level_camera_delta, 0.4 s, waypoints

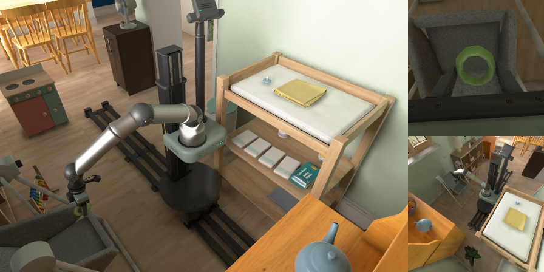R -549 1058 734, -10 99 -9, 66 0 -75, 64. Base. Camera 1689, 0 65 76, 100 -1 0

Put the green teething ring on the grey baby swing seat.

R501602499500500500498
